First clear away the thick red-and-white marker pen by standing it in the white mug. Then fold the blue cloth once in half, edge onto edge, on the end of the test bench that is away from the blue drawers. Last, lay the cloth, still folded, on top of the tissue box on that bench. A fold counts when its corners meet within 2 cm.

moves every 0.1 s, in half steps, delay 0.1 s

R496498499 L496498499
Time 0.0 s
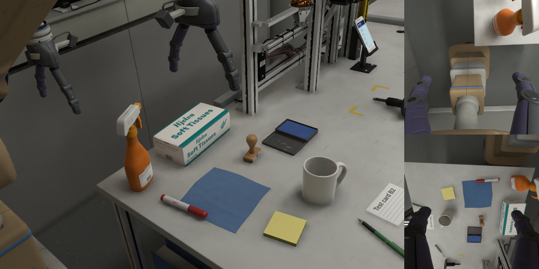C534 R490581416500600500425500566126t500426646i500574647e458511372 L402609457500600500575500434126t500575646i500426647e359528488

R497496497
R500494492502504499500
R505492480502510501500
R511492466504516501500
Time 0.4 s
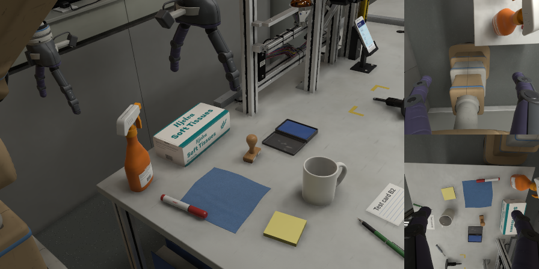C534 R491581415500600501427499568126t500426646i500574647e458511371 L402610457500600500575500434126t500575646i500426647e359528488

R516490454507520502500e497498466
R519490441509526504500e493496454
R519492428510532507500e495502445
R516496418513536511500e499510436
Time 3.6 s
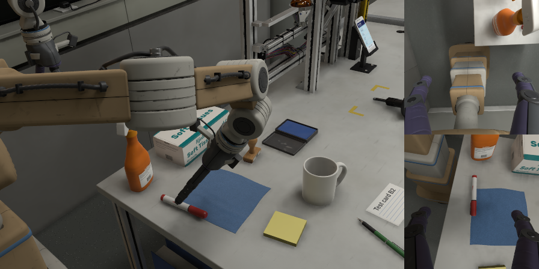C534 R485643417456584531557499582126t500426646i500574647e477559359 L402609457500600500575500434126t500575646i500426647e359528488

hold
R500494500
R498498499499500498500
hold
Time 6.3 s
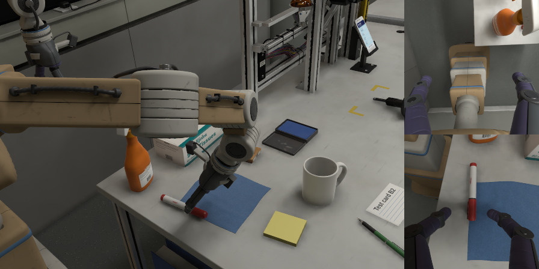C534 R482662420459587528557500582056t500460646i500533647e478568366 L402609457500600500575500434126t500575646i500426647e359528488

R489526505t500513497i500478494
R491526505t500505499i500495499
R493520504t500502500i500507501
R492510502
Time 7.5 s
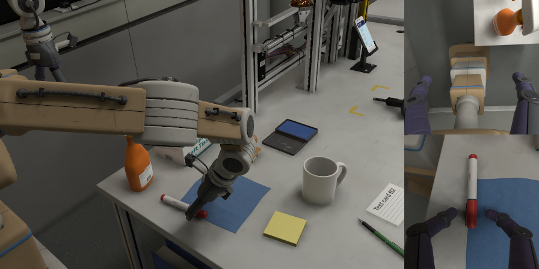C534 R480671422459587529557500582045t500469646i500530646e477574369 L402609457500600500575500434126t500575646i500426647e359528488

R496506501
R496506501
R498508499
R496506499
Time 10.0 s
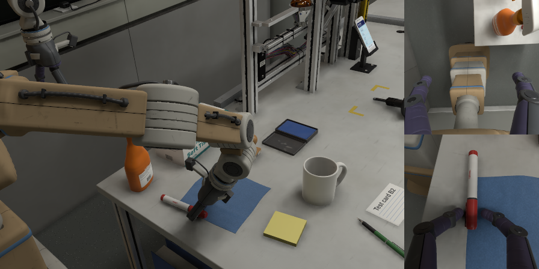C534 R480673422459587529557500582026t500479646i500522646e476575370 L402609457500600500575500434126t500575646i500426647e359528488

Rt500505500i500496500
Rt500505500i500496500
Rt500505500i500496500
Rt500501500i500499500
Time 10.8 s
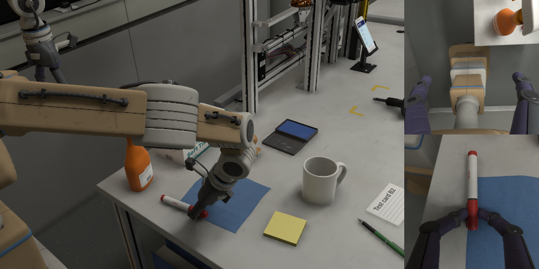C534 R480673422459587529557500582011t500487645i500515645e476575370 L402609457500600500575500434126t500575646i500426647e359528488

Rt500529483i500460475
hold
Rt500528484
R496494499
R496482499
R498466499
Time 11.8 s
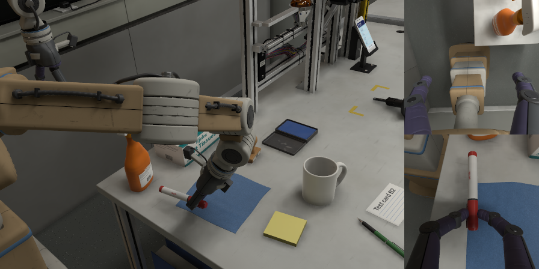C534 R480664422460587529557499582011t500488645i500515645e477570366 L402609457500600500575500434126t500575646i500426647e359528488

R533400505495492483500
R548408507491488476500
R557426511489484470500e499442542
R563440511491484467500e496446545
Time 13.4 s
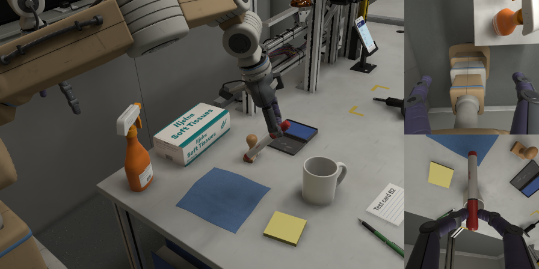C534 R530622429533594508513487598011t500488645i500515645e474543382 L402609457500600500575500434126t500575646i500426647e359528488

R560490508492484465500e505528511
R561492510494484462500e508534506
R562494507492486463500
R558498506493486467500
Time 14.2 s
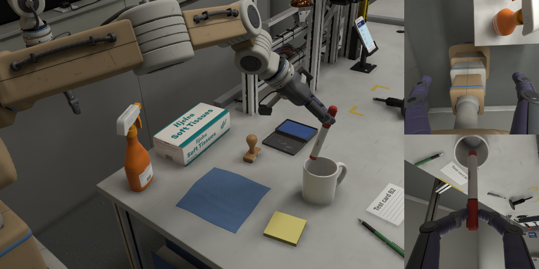C534 R556620432569571509489498599010t500488645i500515645e475551384 L402609457500600500575500434126t500575646i500426647e359528488

R508498500e503520503
hold
hold
hold
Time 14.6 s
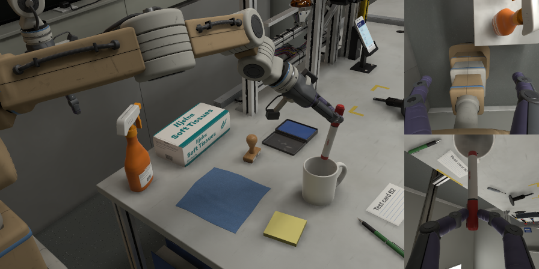C534 R560620433573567510486500599010t500488645i500515645e476554384 L402609457500600500575500434126t500575646i500426647e359528488

R493506498
R493520498
R491538498499498498500
R489548499
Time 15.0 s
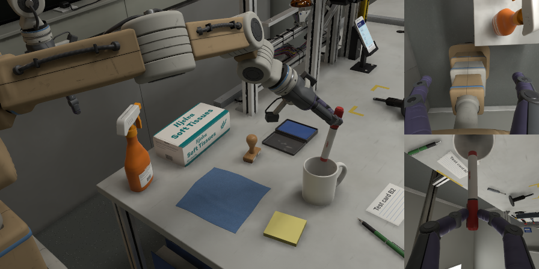C534 R559622433573567510486500599010t500488645i500515645e476555384 L402609457500600500575500434126t500575646i500426647e359528488

R487560497
R487566497
R487564497
R487554499
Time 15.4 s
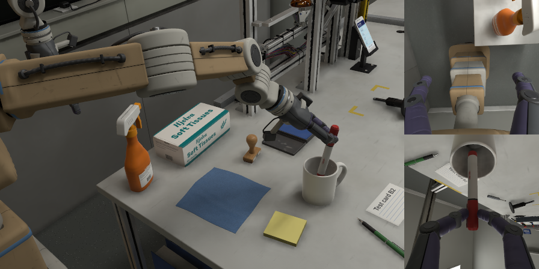C534 R558635433574567511485500599010t500488645i500515645e476562385 L402609457500600500575500434126t500575646i500426647e359528488

R490538501
R491524498
R493510498
hold
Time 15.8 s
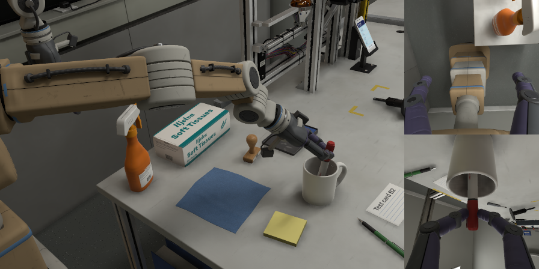C534 R557644432574567511485500599010t500488645i500515645e475568386 L402609457500600500575500434126t500575646i500426647e359528488

hold
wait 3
R498494499
hold
R496494499
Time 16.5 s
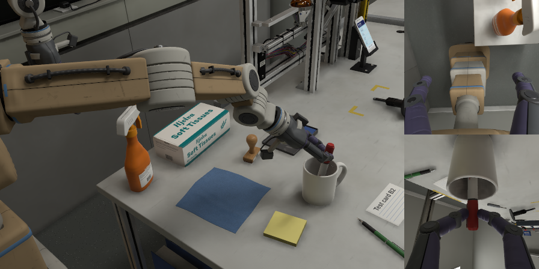C534 R557645432574567511485500599010t500488645i500515645e475569386 L402609457500600500575500434126t500575646i500426647e359528488

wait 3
R496498499
R496502499
R496506499
R496506499
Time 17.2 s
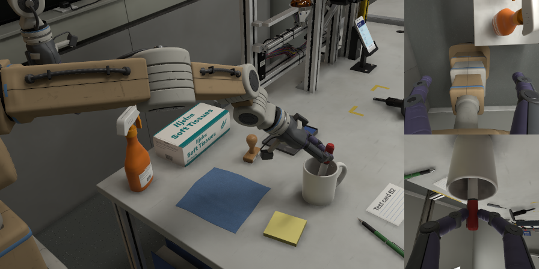C534 R556645432574567511485500599010t500488645i500515645e475569386 L402609457500600500575500434126t500575646i500426647e359528488

R496506499
R496506499
R496504499
R496504499t500527484i500459474
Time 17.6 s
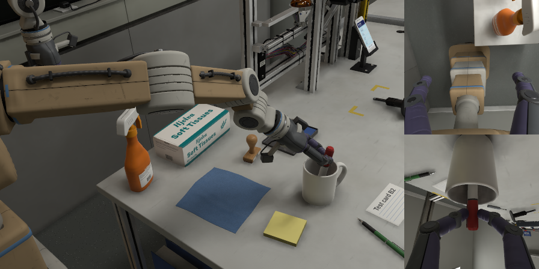C534 R556648432574567511485500599010t500488645i500515645e475571387 L402609457500600500575500434126t500575646i500426647e359528488

R496494499
R495494497
hold
hold
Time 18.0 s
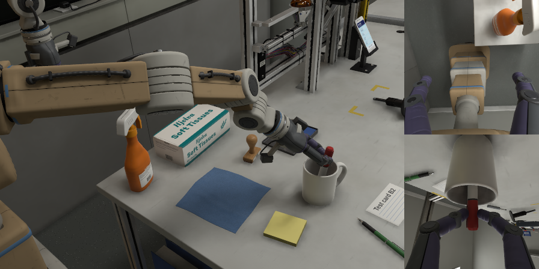C534 R556648433574567511485500599010t500488645i500515645e475571387 L402609457500600500575500434126t500575646i500426647e359528488

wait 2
Rt500517492i500473487
Rt500503499i500495499
Rt500498500i500501500
Rt500497500i500503500
Rt500491500i500507500
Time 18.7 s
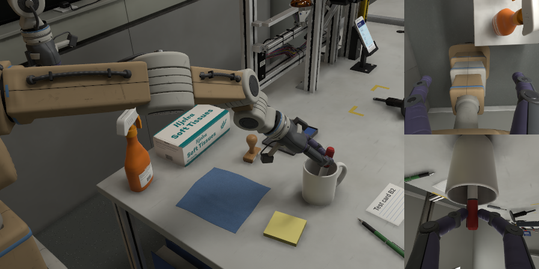C534 R557648432574567511485500599014t500486645i500517646e475571387 L402609457500600500575500434126t500575646i500426647e359528488

Rt500489500i500509500
Ri500506500
Rt500496501
Ri500500501
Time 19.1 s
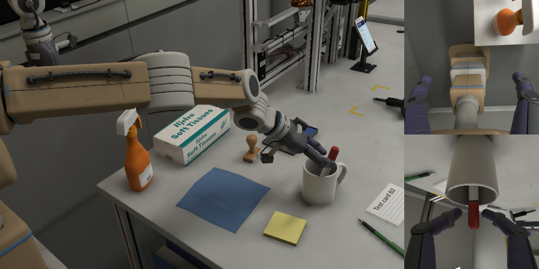C534 R557648432574567511485500599033t500475645i500525646e475571387 L402609457500600500575500434126t500575646i500426647e359528488

hold
hold
hold
R494490500
R487478499
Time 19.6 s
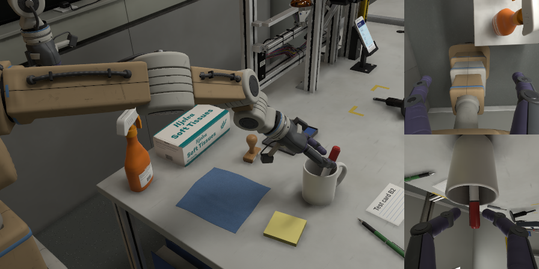C534 R557648432574567511485500599034t500474646i500525647e475571387 L402609457500600500575500434126t500575646i500426647e359528488

R478462496
R467444493499500502500
R451440487499500511500
R428450481498500521500
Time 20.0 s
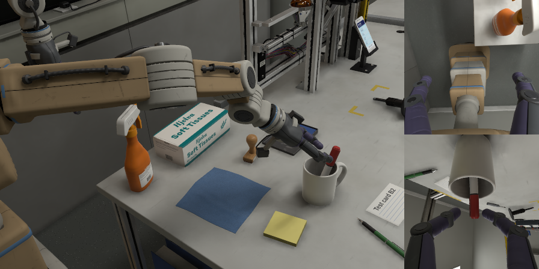C534 R553642432573567511485500599034t500474646i500525647e476565382 L402609457500600500575500434126t500575646i500426647e359528488

R413476473494500531500
R413504471494500537500
R417524470492500540500e502490491
R417536470493500541500e501496496
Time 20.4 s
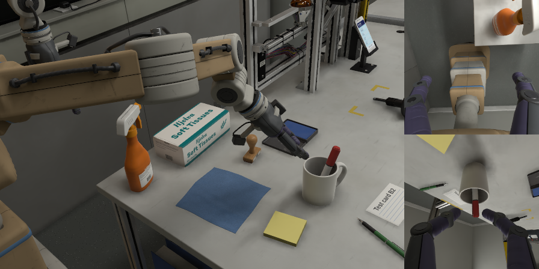C534 R538637427560579510485500599034t500474646i500525647e478558374 L402609457500600500575500434126t500575646i500426647e359528488

R417538470493502541500
R418538469493502541500
R421536470495500541500
R418538469495500541500
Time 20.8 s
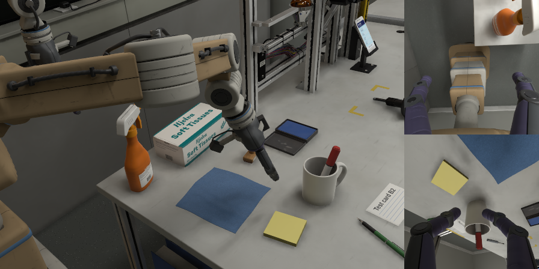C534 R521645421536593505485500599034t500474646i500525647e478558371 L402609457500600500575500434126t500575646i500426647e359528488

R423536470494500539500
R430532474495500535500
R445526480496500528500
R458518485496500522500
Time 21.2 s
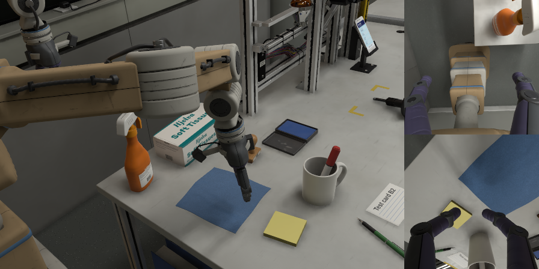C534 R506653415511599502485500599034t500474646i500525647e478561369 L402609457500600500575500434126t500575646i500426647e359528488

R472510489498500515500
R486502496
hold
hold
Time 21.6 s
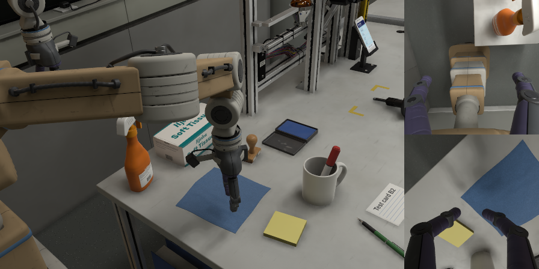C534 R500656412500600500485500599034t500474646i500525647e478563369 L402609457500600500575500434126t500575646i500426647e359528488

hold
hold
hold
R498498499
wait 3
R496512501
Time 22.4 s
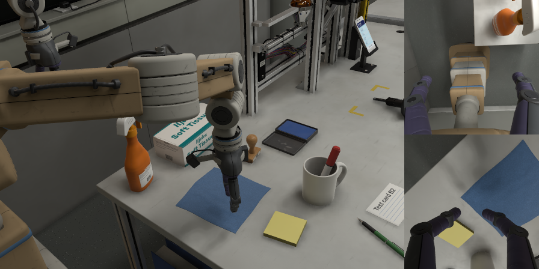C534 R500656412500600500485500599034t500474646i500525647e478563369 L402609457500600500575500434126t500575646i500426647e359528488

R494530502
R494550500
R496560501499498498500
R496558501e494528524
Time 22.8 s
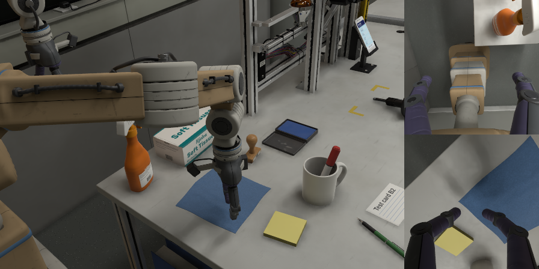C534 R500664413500600500485500599034t500474646i500525647e478566371 L402609457500600500575500434126t500575646i500426647e359528488

R496546501
R496530499
R496518499
R498506499
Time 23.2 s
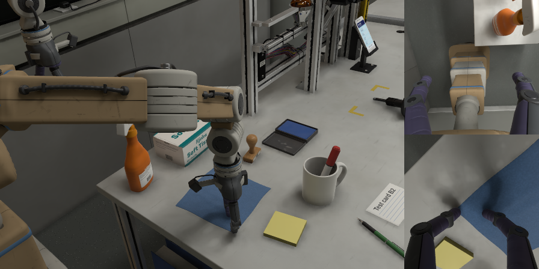C534 R499674413500600500484500599034t500474646i500525647e477571375 L402610457500600500575500434126t500575646i500426647e359528488

R498502499
Rt500501500
hold
Rt500506500i500495500
hold
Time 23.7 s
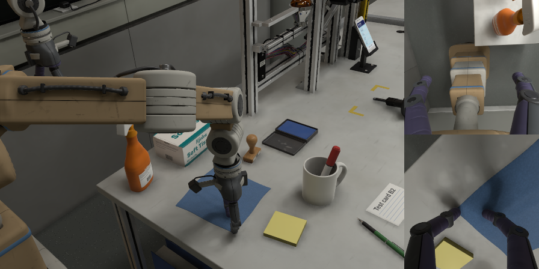C534 R499674413500600500484500599034t500474646i500524647e477572375 L402609457500600500575500434126t500575646i500426647e359528488

R498500499
Rt500506500i500495500
Ri500495500
Rt500505500
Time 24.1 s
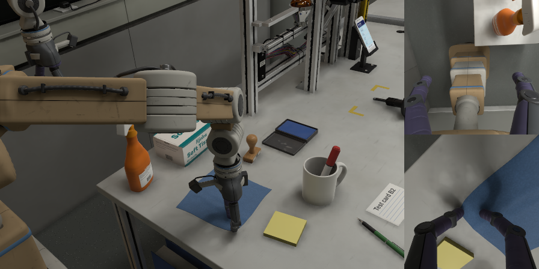C534 R500674413501600499484501599022t500481646i500519646e477572375 L402610457500600500575500434126t500575646i500426647e359528488

R496498501t500506500i500495500
Ri500495500
Rt500505500i500495500
R494500502t500505500i500495500
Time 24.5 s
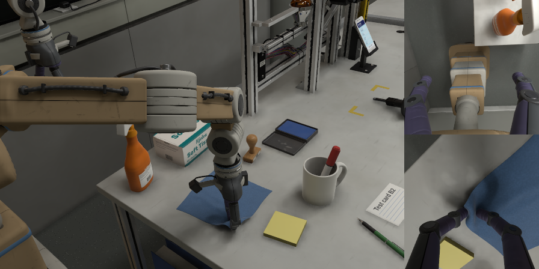C534 R500674413501600499484501599011t500486646i500514646e477572375 L402609457500600500575500434126t500575646i500426647e359528488

Rt500505500i500495500
Rt500505500i500495500
Rt500505500i500495500
Rt500503500i500495500
R496500499t500500499i500494500
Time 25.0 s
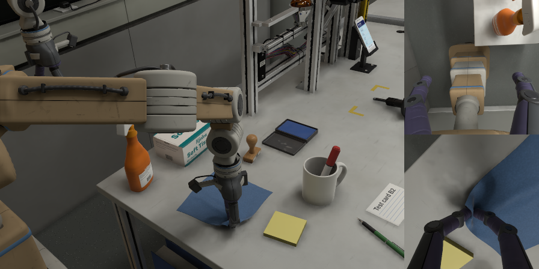C534 R500674413501600500484501599001t500492647i500509647e477572375 L402609457500600500575500434126t500575646i500426647e359528488

R496500499t500508496i500490495
Rt500520490i500473485
Rt500531481i500461471
Rt500533479i500457467
Rt500532479
Ri500458468
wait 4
R496484507
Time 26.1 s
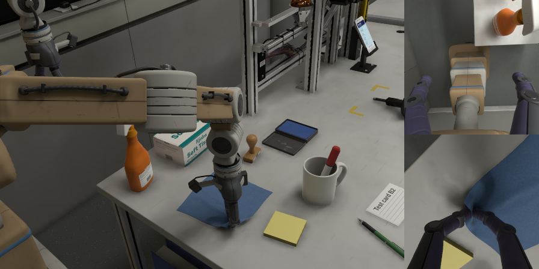C534 R500674413501600500484500599000t500492646i500508647e477572375 L402609457500600500575500434126t500575646i500426647e359528488

R494472516
R491464536
R486468552500498500500
R481474566500494500500
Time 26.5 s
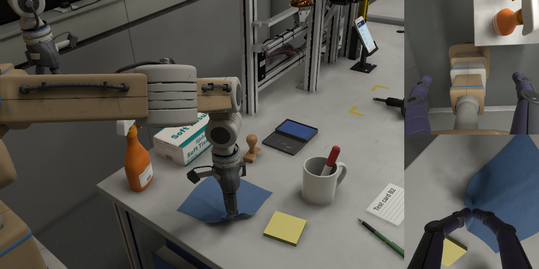C534 R499669418501600500484500599000t500492646i500508647e477570376 L402609457500600500575500434126t500575646i500426647e359528488

R479486564500488500500
R479492550500478500500
R477496536500468500500
R476496525500464500500
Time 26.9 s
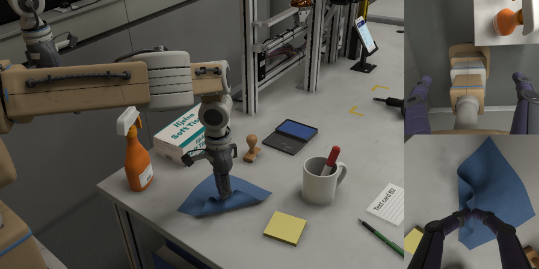C534 R495667430500600500473500596000t500492646i500508647e475569387 L402609457500600500575500434126t500575646i500426647e359528488

R475496522500460500500
R477496513500460500500
R477496507500460500500
R478496502500462500500
